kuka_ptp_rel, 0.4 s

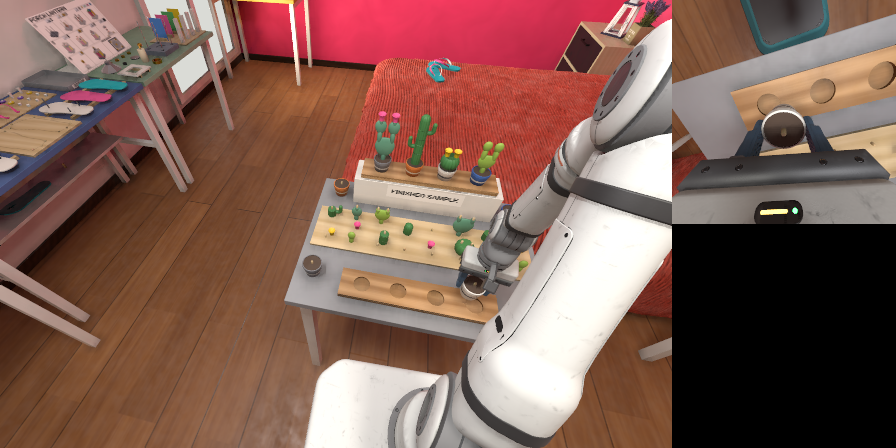R joints 19 25 135 -1 19 -5, 404 -120 82, 0 -1 -100, 22 97 -1, 54. Torso joints 505. Base. Camera -1 163 752, 63 10 -77, 16 -99 0

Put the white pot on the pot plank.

PTP_REL {A1 -8.85, A2 -0.01, A3 3.55, A4 0.21, A5 -3.50, A6 1.96}
GRIP(46.5)
